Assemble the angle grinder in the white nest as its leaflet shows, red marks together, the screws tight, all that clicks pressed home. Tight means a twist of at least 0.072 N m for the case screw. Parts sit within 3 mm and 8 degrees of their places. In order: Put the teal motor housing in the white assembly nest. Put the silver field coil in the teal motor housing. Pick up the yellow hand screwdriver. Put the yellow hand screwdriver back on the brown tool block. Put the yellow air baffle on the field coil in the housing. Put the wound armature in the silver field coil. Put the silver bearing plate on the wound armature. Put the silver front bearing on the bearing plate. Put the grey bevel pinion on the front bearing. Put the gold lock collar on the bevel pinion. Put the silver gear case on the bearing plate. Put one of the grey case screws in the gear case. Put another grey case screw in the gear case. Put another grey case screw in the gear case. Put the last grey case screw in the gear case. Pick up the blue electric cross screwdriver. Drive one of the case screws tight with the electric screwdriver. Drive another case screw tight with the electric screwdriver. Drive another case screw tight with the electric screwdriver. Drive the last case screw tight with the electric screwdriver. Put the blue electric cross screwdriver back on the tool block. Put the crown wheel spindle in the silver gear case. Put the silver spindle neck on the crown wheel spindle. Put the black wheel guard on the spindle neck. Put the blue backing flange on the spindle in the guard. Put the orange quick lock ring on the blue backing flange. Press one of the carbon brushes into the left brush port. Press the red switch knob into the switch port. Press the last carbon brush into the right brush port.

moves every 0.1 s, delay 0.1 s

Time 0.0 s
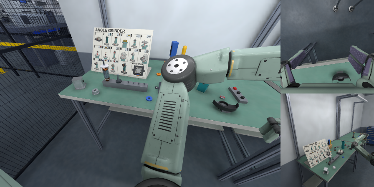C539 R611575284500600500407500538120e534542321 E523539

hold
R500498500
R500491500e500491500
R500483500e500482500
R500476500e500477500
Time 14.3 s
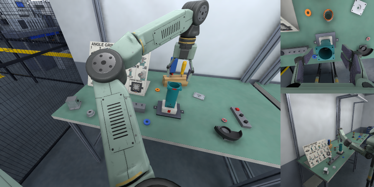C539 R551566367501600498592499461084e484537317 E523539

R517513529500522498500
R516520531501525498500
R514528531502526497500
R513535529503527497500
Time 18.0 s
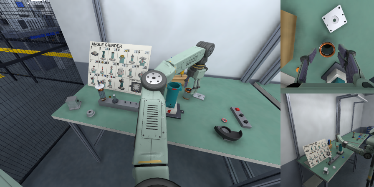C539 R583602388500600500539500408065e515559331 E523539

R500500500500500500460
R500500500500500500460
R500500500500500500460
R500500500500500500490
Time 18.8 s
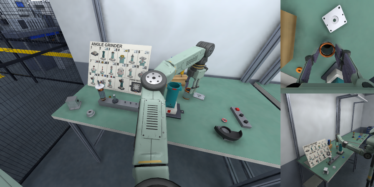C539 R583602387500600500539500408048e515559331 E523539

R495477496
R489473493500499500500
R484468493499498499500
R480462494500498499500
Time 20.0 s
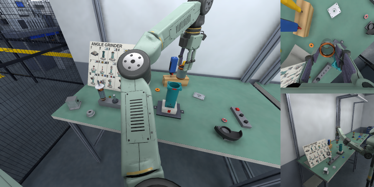C539 R557554378505600506538504407048e494536319 E523539

R476486460497505503500
R480495460496504503500e471491484
R486503468496503503500e477493487
R493510481e485500494
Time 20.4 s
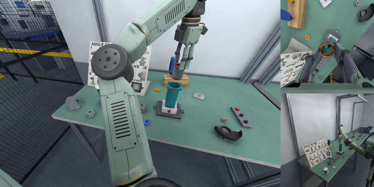C539 R547550361501600503531502405048e482532312 E523539

R498512492498501501500e492504499
R500507498498500500500
hold
hold
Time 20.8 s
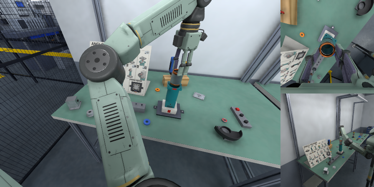C539 R546554358500600500530500405048e480533312 E523539

hold
R499499500
R499499499
R499498499501500501500
hold
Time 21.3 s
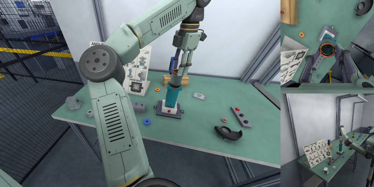C539 R546554358500600500530500405048e480533312 E523539

R500500499
R500503499
R500504500
R499504500
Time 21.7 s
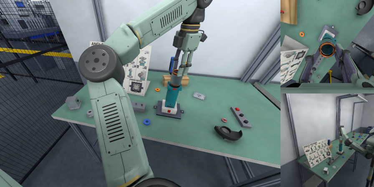C539 R546554358499600501530501405048e479533312 E523539

R499504500
R500504500
R500504499
R500504499
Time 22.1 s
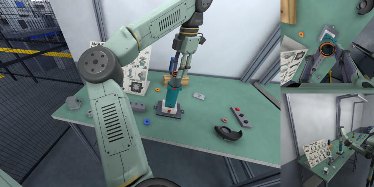C539 R546557358499600501531501405048e478534312 E523539

R500504500
R500504500
R500504500
R500503500
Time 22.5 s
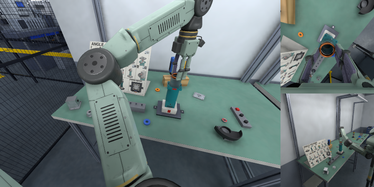C539 R546559358499600501531501405048e477535312 E523539

R500502500
hold
R500498500
hold
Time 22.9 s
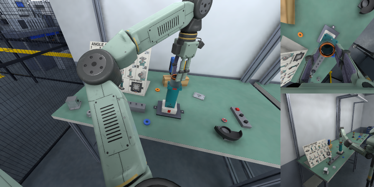C539 R546560358499600501530501405048e477536313 E523539

hold
hold
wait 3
R500497499499500501500
hold
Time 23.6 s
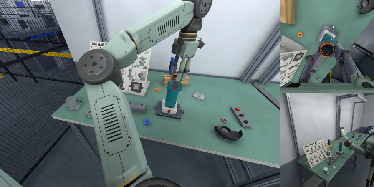C539 R546560358499600501530501405048e477536313 E523539

hold
hold
R500499500499499500500
R500500500
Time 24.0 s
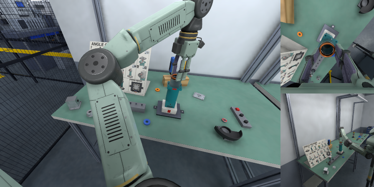C539 R546560358498600500531500405048e478535313 E523539

R500501500500500500500
R500501499
R500500499
R500500500
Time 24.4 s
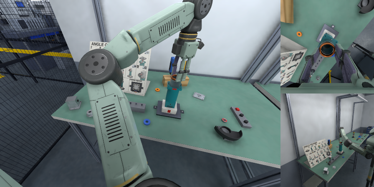C539 R546561357498600499531500405048e478536313 E523539

R500500500
R500501500
R500502499
R500503499
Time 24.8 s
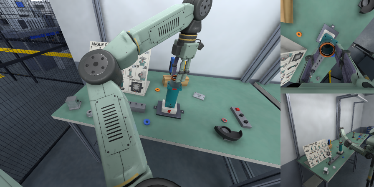C539 R546562358498600499531500405048e477536313 E523539

R500504500
R500504500
R500504500
R500504500
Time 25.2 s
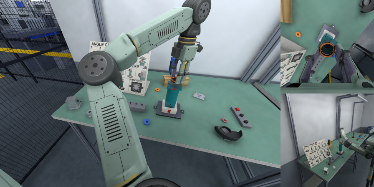C539 R546564358498600499531500405048e477537313 E523539

R500504500
R500504499
R500504499
R500504500
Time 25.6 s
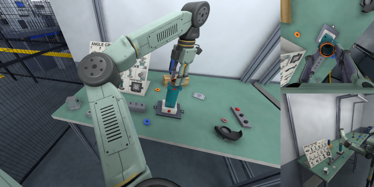C539 R546567357498600499531500405048e475538314 E523539

R500504500
R500505500
R499504500
R499504499
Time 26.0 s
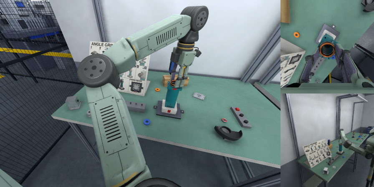C539 R546569358498600499531500405048e475539314 E523539

R500503499
hold
hold
R500499500
hold
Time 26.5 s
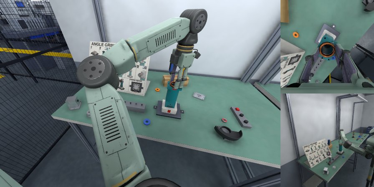C539 R546571358498600499531500405048e474540314 E523539

E496500
E477500
E447500
E413500
E387500
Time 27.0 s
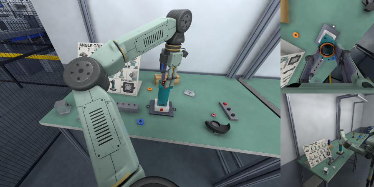C539 R529571362498600499543500410048e463540310 E516539

E376500
E382500
E403500
E437500
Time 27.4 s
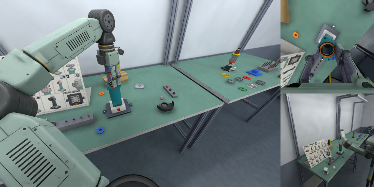C539 R460571356499600498582500442048e428540279 E486539

hold
hold
hold
hold
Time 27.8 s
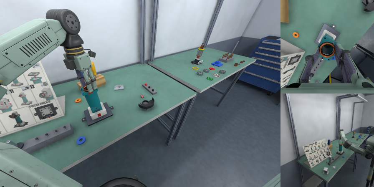C539 R440571348499600498590500456048e421540266 E477539

hold
hold
R501500500500500500521
hold
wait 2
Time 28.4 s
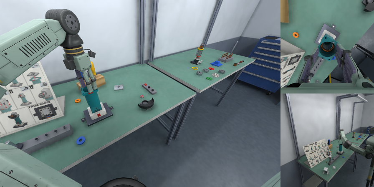C539 R440571348499600498590500456055e421540266 E477539

R499500500
hold
R500499500
R500492500
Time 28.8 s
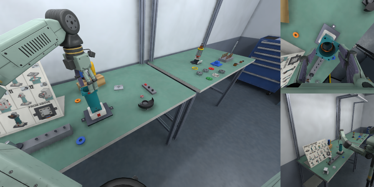C539 R440571348499600498590500456069e421540266 E477539

R500482501
R495479506501495499500
R489482514502489499500
R484486524503484499500
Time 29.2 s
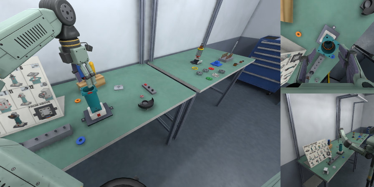C539 R438564350501600499592499461069e423538267 E477539

R481489533505482500500
R480493542507480503500
R479496550509478506500
R481500555510478510500
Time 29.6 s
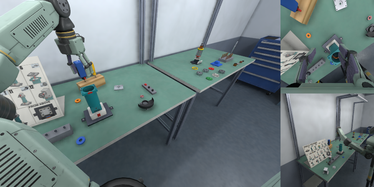C539 R430560365498600507599502489069e428535277 E477539

R482502558511477513500e521505537
R487501554512477514500e522507536
R491499549512477514500e525503531
R494494544513477514500e527502530
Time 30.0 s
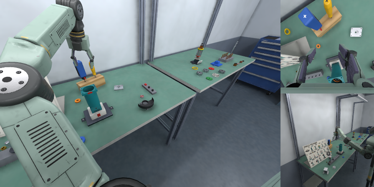C539 R422560388477596517595518524069e438537293 E477539

R497489538513477514500e528505529
R499488531512478512500e529504526
R500488527512481510500
R500491516508488507500
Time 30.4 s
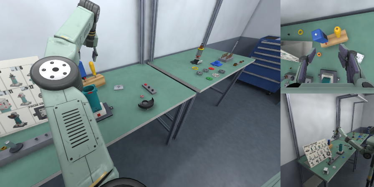C539 R421556403455587520577527558069e451538307 E477539

R500496506
hold
hold
hold
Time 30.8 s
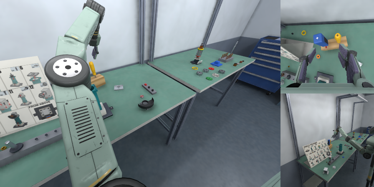C539 R421554406449584521571527565069e456539310 E477539

hold
R500500501
hold
R501501501
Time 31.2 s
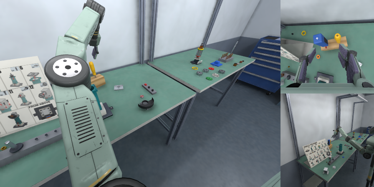C539 R421554406449583521571527564069e456539310 E477539

hold
hold
hold
R505506493494509496485
R511512485488518492500
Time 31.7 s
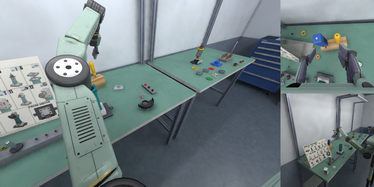C539 R421554406449583521571527564069e456539310 E477539

R513513482486522491500
R514513482487524490500
R515512481489525490500
R515511481491525491500
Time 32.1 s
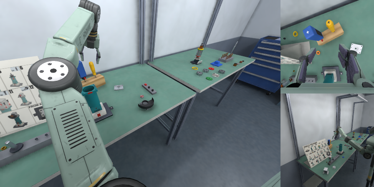C539 R427559400466592518590526534069e449539306 E477539

R515509480493526492500
R516507479493527493500
R516504477493527494500
R518502476493528495500
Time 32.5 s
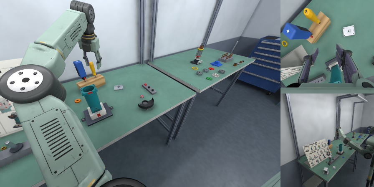C539 R434563390486597517598516489054e437541296 E477539

R518499475492527496500
R519497473490526496500
R520496473489525496500
R518495475489523497500
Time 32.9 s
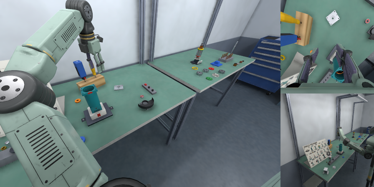C539 R442563381496599510588509454054e435542293 E477539

R511497484492514498500
R504499494497505499500
hold
hold
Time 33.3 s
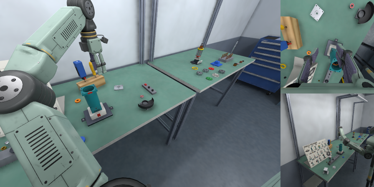C539 R447562374500600501576501435054e435541293 E477539

hold
hold
B503501500
B512502500
B525504500
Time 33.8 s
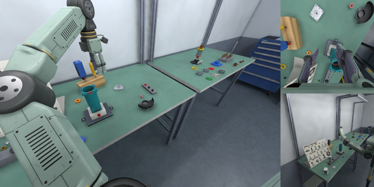C539 R447562374500600501576500435054e435542294 E477539

B538506500
B547508500
B555510500
B560511500
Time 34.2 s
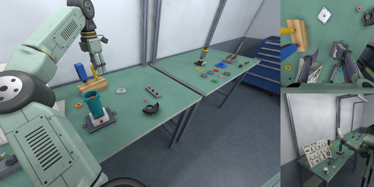C539 R447562374500600501576500435054e435542294 E477539

B563511500
B561510499
B555509499
B549508500
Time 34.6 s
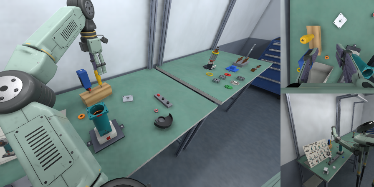C539 R447562373500600500576500435054e435541293 E477539

B539507500
B529505500
B515503500
hold
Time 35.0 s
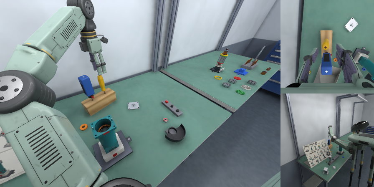C539 R447562373500600500576500435054e435541293 E477539

hold
hold
hold
hold
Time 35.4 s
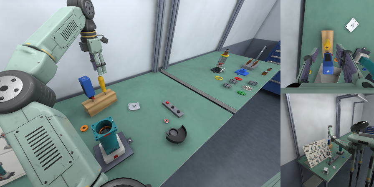C539 R447562374500600501576500435054e435542294 E477539

hold
hold
R500510500
R499521499
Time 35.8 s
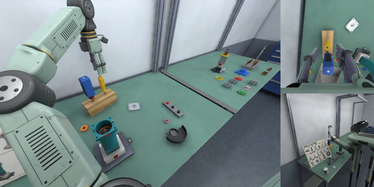C539 R447562374500600501576500435054e435542294 E477539

R499527499
R500526500
R500522500
R500518500
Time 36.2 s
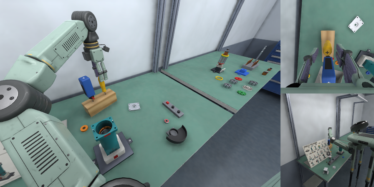C539 R446573373500600501576500435054e430546292 E477539

R500510500
R500503500
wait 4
R500500499
hold
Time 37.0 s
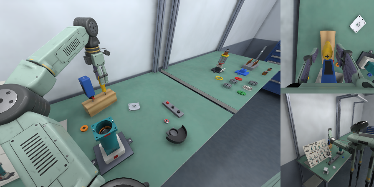C539 R446577373500600501576500435054e429549291 E477539

hold
hold
R500500500499500500460
R500500500499500500460
R500500500500500500460
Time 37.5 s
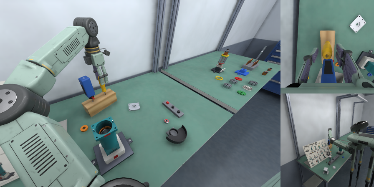C539 R446577373500600500576500435052e429549291 E477539

R500500500500500500460
R500500500500500500460
R500500500
hold
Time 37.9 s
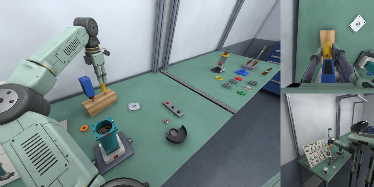C539 R446577373500600500576500435027e429549291 E477539

hold
hold
hold
R500495500
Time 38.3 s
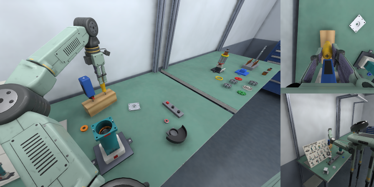C539 R446577373500600500576500435027e429549291 E477539

R500485500
R500478500
R501476500
R501475500
